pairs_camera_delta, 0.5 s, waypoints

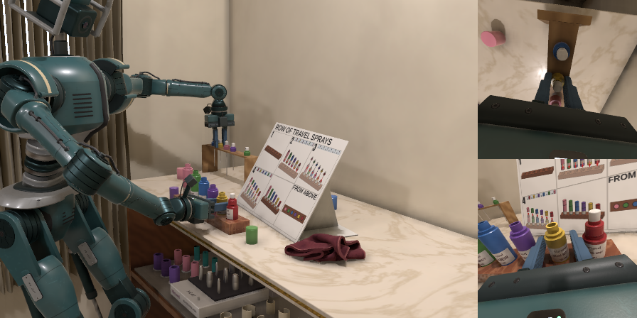R -45 129 1567, 77 -5 64, 64 15 -76, 45. L -75 -59 2155, 3 98 19, 91 -10 39, 22. Base. Camera 497, 0 -98 -20

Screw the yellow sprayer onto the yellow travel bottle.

R: position x=+0 y=+0 z=+0 rotation rx=+0.0 ry=+0.2 rz=+0.2 grip=-45 | L: position x=+0 y=+0 z=+0 rotation rx=+0.1 ry=+0.2 rz=+0.4 grip=-21 | base forward=+0 left=+0 turn_left=+0.0
